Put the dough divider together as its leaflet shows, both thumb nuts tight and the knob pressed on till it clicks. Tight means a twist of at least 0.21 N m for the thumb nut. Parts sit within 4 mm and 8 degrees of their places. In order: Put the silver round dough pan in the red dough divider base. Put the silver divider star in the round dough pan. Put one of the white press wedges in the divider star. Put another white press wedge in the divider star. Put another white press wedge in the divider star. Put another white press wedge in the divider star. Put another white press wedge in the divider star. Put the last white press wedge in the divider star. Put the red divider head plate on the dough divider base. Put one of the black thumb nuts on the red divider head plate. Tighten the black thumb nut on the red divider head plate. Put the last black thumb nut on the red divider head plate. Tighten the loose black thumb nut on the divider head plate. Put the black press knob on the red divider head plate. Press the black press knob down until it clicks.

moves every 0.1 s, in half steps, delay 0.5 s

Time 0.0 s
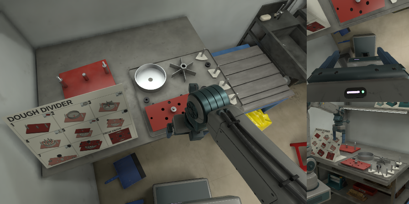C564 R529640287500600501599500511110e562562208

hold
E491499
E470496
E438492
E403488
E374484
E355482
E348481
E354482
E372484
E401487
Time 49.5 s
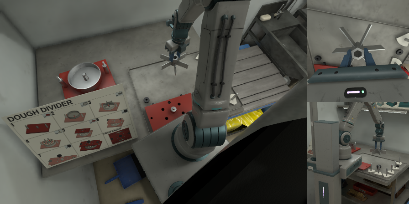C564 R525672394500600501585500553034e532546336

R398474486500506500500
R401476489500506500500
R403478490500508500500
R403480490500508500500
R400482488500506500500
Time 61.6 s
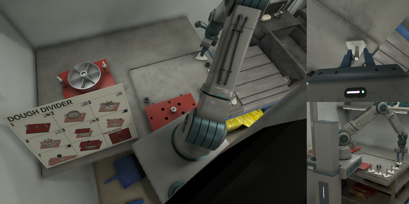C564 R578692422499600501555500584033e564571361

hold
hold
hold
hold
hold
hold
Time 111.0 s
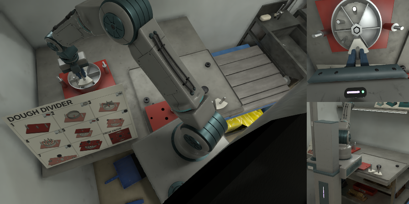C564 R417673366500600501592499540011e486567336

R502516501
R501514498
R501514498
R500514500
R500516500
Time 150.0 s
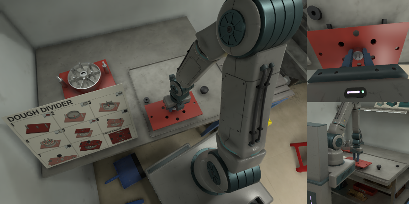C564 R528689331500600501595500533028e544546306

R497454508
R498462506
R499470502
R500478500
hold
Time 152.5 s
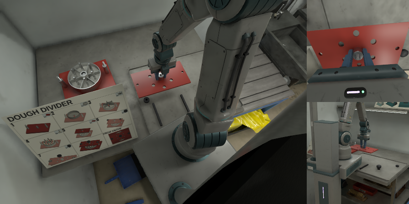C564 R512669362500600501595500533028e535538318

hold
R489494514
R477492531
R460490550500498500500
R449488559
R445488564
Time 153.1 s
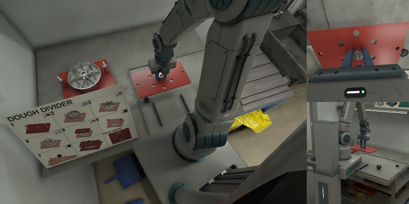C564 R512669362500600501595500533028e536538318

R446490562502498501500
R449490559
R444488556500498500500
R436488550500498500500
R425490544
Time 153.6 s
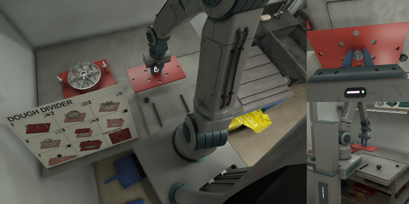C564 R503668373500600500594500533028e532542326

R419492532502498501500
R417494518502496501500
R414494501
R413492490
R411490486500498500500
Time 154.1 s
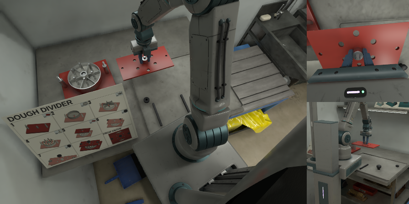C564 R489667387500600500594500535028e525548336

R409490485
R409492482
R411494479500498503500
R411492476
R409490478500498500500
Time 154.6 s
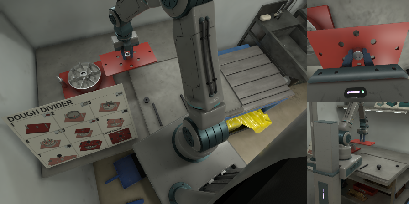C564 R469666390500600501593500536028e516552339

R408492479500498500500
R409494482
R410494483502496501500e451540506
R410496483
R413500483
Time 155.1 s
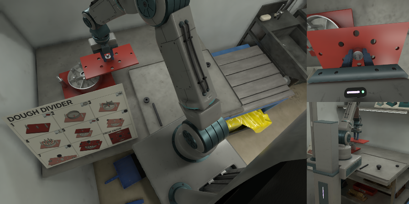C564 R446665385500600501593500538028e504558340

R425504484
R454510488499498502500
R482516491
R498514496
R501508496
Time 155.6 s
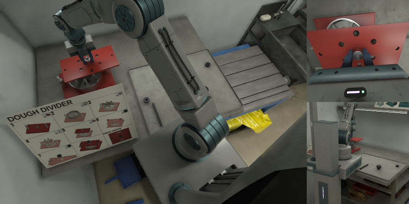C564 R420665381500600501592499540028e488570340

R501502498
R501500498
hold
hold
hold
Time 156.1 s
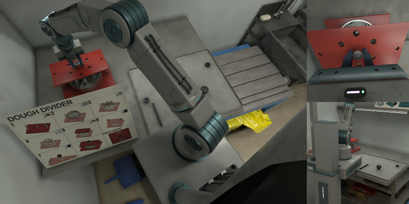C564 R412669378500600500591500541028e483575340

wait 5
R504496498
R504500498
R506502499500502500500
R506500499
R504498498
hold
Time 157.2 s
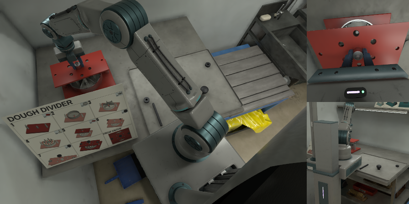C564 R412670378500600500591500541028e483575340

hold
hold
hold
R500494500
hold
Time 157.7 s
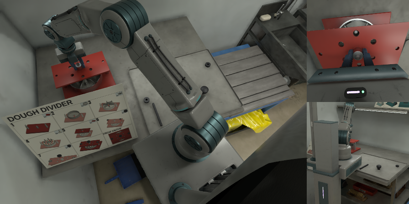C564 R412672378500600500592500540028e483575340

hold
R500494500
R499494502
hold
R502496501
hold
hold
R501494498
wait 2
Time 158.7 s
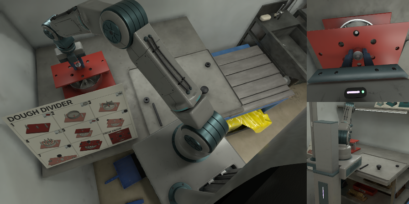C564 R412672378500600500592500540028e483576341

hold
R501496498
R500498500
R502500501
R502500501
R500500500
R500500500
R500500500
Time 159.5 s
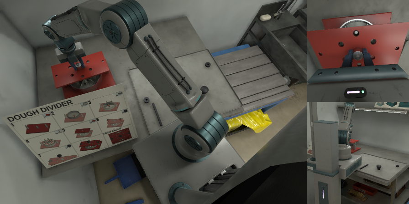C564 R412672378500600500592500540028e483576341

R503500500
R503500500
hold
hold
hold
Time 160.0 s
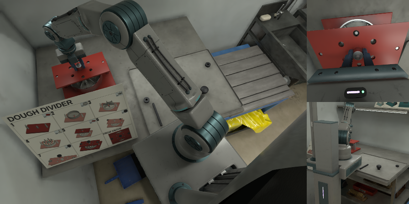C564 R412674378500600500592500540028e482577341

R501496498
R501498498
R501502498
R501502498
R502502497
R502502497
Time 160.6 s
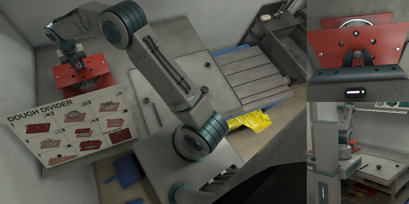C564 R412675378500600500592500540028e482577341

R503502500
R503502500
R502502501
R500502500
R500502500
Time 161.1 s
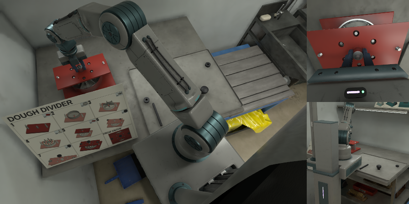C564 R412676378500600500592500540028e482577341

R500504500
R502502501
R502500501
R500500500
R501500498500498500500
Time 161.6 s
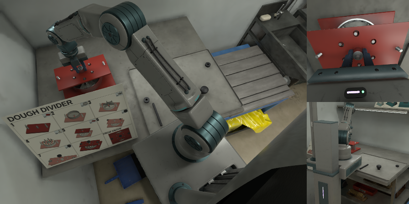C564 R412678378500600500592500540028e482579342

hold
hold
R500502500500500500518
R500500500
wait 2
R501498498
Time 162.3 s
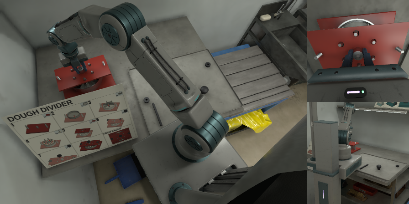C564 R412679378500600501592500540028e481579342

hold
hold
R500500500
hold
hold
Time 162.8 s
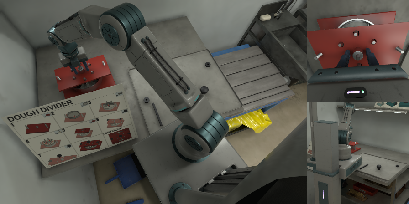C564 R412679378500600501592500540046e481579342

R500486500
R502468501
R499448502
R503438500500498500500
R523444502500494500500
R554462505500488500500
R584484505500482500500
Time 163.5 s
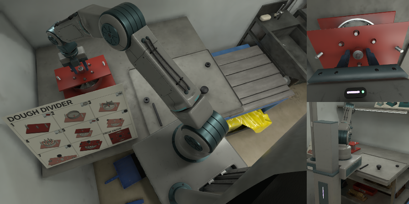C564 R412677378500600501592500540046e482578341

R600502502500478500500
R608510498500478500500
R610510499498478499500
R608506502498476499500
R603506509500476500500
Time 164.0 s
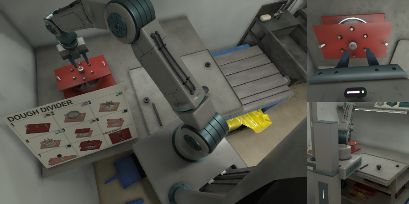C564 R421666379500600501588500547046e490567340

R602510510500476500500
R603514509501478498500e561476505
R603516502500476497500e559478504
R600518492498474499500
R591524478500472500500
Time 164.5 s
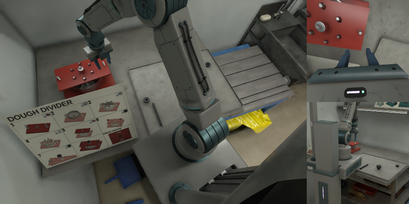C564 R449668379499600501577500564046e507556339

R581530461500470500500
R569534444500470500500
R558536431498470499500
R547538426498470499500
R542538426500470500500
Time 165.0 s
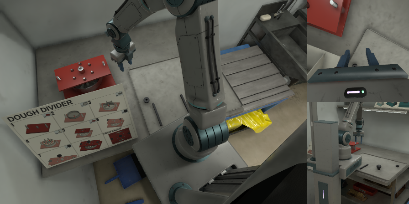C564 R472672379500600500563500578046e519551339

R541534431500472500500
R539532434500474500500
R532536447500480500500
R521542461500486500500
R511540478
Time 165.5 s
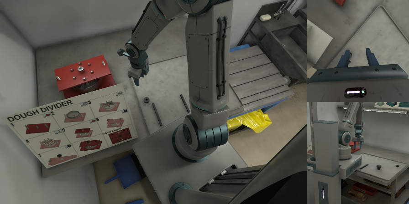C564 R489682361499600500537500593046e525547335

R506536489
R502528494
R499522494
R499514494
R498510496
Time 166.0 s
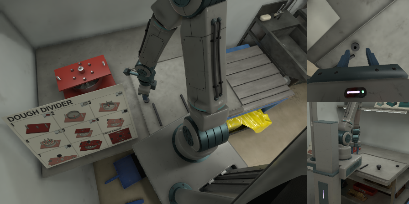C564 R496691349499600500522500597046e520549335

hold
hold
hold
hold
hold
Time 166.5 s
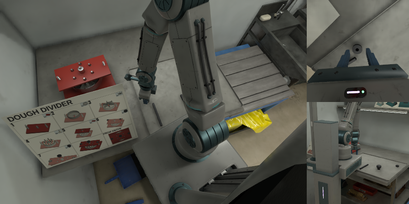C564 R496696348499600500523500597046e514552337

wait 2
R498504499
R498506499
R498510499
R499510502500498500500
R498512499
R498512499
R498510499
R497508500
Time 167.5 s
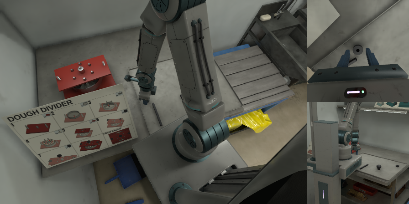C564 R495697348499600500523500597046e512552337

R498504499
R500504497
hold
hold
hold
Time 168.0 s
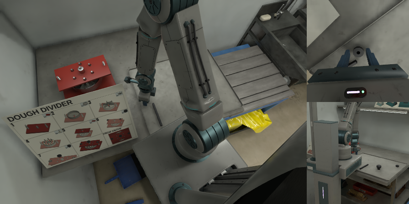C564 R495700347499600500522500598046e509555338

R500498500500500500460
R500498500500500500460
R500500500500500500460
hold
hold
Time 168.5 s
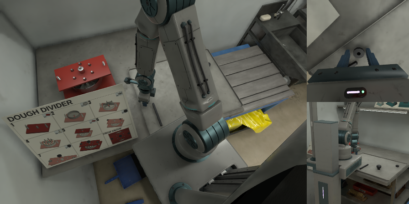C564 R495701347499600500522500598046e508555338

hold
R502500501500500500490
R500500500500500500490
R500500500500500500490
hold
hold
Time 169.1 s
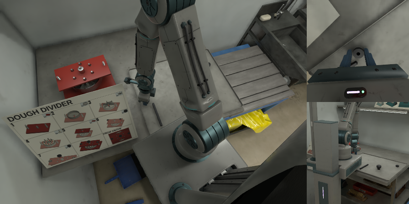C564 R495701347499600500522500598030e508555338

hold
R500484503
R499466504
R497448508500498500500
R494440511500494500500
R483444523500482500500
R477454531500470500500
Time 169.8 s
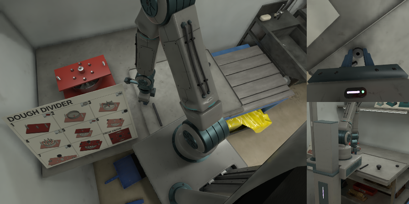C564 R495701347499600500522500598029e509555338

R472468534498462499500
R472474534500460500500
R471476533500460500500
R469476535500460500500
R469474535500462500500
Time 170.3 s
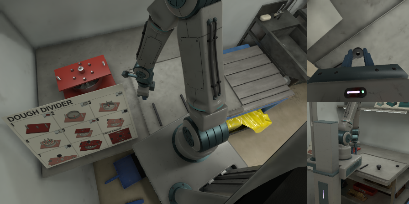C564 R493689350499600501516499599029e521548334

R471474536500462500500
R472474534502462501500
R471476533500460500500e516514522
R469478532500460500500
R467478531500462500500
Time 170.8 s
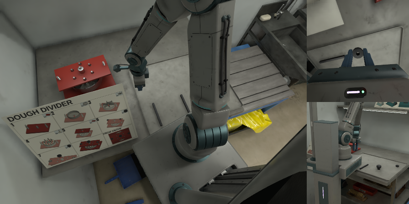C564 R485681360500600500479500598029e529549338

R469476529500462500500
R469476529500462500500
R470480530500460500500
R470484530502460501500
R469486529500462503500
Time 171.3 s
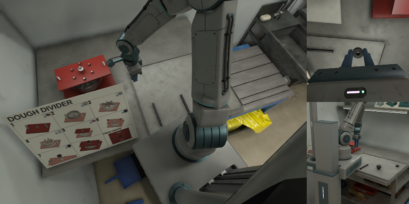C564 R479675368500600500450500586029e532551342

R467486528500462500500
R465488527500462500500
R461490523500460500500
R461492519500460500500
R461494519500462500500
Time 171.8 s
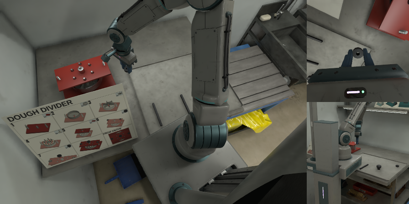C564 R471670375500600500423500564029e532555348

R460498518500462500500
R458498516502462501500
R458500514502460501500
R458500514502460501500
R458502514500462500500
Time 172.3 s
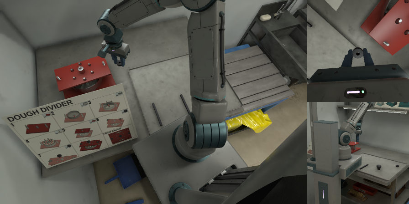C564 R462667382500600499406500534029e530561354

R457500515500462500500e478538523
R458500514500462500500
R459500512500462500500
R463508510500466500500
R471514509500470500500
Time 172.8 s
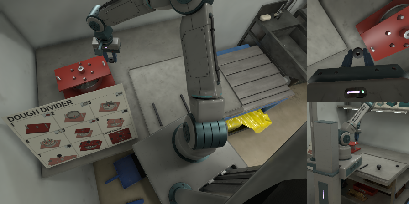C564 R450667387500600500400500497029e524570361

R482518507502482501500
R493516502
R498514499
R501510498
R503508500
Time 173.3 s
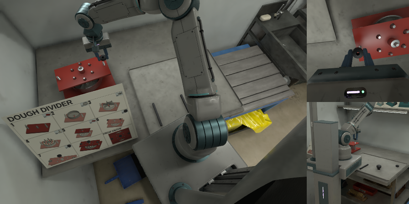C564 R441667390500600499405500468029e519577364

hold
hold
hold
hold
R500502500
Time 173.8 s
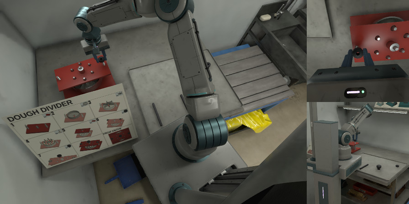C564 R438671390500600500408500460029e517580366

R502504501
R503504500
R503504500
R503504500
hold
R503502500
R501502498
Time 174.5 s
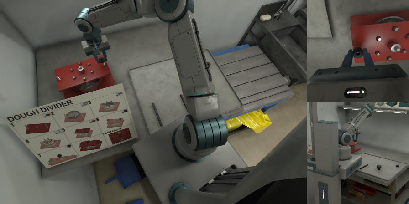C564 R439673390500600500408500460029e517581366

hold
hold
hold
R500500500
R499502502
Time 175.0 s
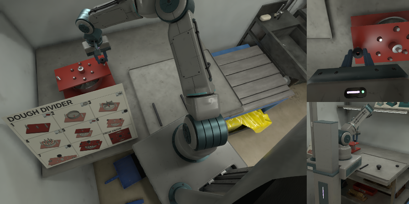C564 R439673390500600500408500460029e517581366

hold
R499502502
R500502500
R500504500
R500504500
R500504500
R498504499
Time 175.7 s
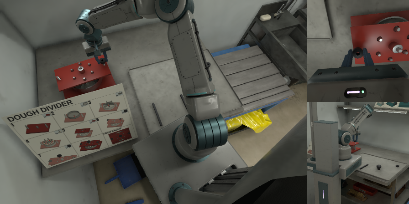C564 R439674390500600500408500460029e517581366

R498504499
R499504502
hold
hold
hold
